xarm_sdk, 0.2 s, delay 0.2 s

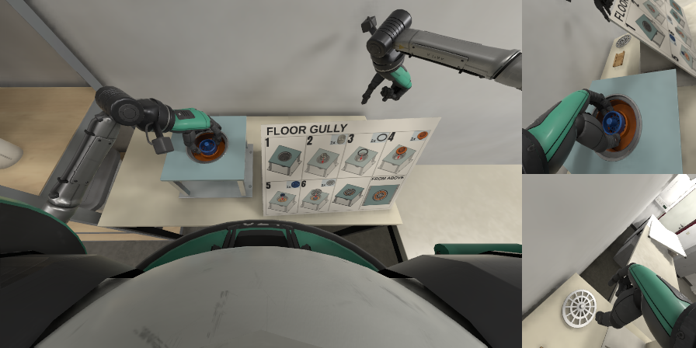R 543 -371 171, 0 0 -100, 17 -98 0, 37, tips 15 11 125, 15 82 126, 6 43 74, -9 40 66, -21 39 59. L 376 157 154, 0 0 -100, -63 77 0, 42, tips 14 -19 125, 24 -75 125, 7 -75 126, -10 -42 58, -22 -42 52. Base. Head 0 62. Camera 82 0 572, 43 0 -90, 0 -100 0
right.set_servo_cartesian([543.5, -370.9, 170.9, -179.9, 0.1, 10.0])
right.set_gripper_position(324)
right.move_thumb(15.2, 11.0, 124.8)
right.move_index(14.9, 82.1, 125.6)
right.move_middle(6.1, 43.2, 74.0)
right.move_ring(-9.5, 39.9, 65.8)
right.move_little(-21.1, 38.6, 59.2)
left.set_servo_cartesian([376.1, 157.1, 153.9, 180.0, 0.1, -140.6])
left.set_gripper_position(368)
left.move_thumb(14.2, -18.6, 124.7)
left.move_index(24.0, -75.2, 125.1)
left.move_middle(7.0, -75.3, 125.8)
left.move_ring(-10.3, -42.4, 57.6)
left.move_little(-21.6, -41.5, 52.1)
base.move(0.0, 0.0, 0.0)
head.move(0.0, 61.9)

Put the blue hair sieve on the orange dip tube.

right.set_servo_cartesian([543.6, -370.9, 171.0, -179.9, 0.1, 10.0])
right.set_gripper_position(326)
right.move_thumb(15.2, 10.9, 124.8)
right.move_index(15.0, 82.2, 125.6)
right.move_middle(6.1, 43.2, 74.1)
right.move_ring(-9.5, 40.5, 65.4)
right.move_little(-20.6, 38.7, 58.5)
left.set_servo_cartesian([376.4, 156.6, 150.6, 179.9, 0.1, -140.6])
left.set_gripper_position(235)
left.move_thumb(15.5, -26.6, 123.6)
left.move_index(23.6, -72.1, 124.5)
left.move_middle(7.0, -71.9, 125.2)
left.move_ring(-10.4, -42.7, 57.5)
left.move_little(-21.2, -41.5, 52.0)
base.move(0.2, 0.0, 0.0)
head.move(0.0, 61.8)
